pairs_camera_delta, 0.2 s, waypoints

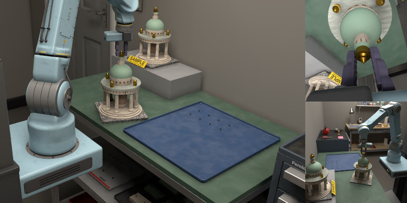R -115 -195 1534, -5 91 42, -93 11 -36, 21. Camera 729, 5 -91 -42

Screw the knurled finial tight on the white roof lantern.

position x=+1 y=+2 z=-1 rotation rx=-0.7 ry=+14.3 rz=+6.5 grip=-21
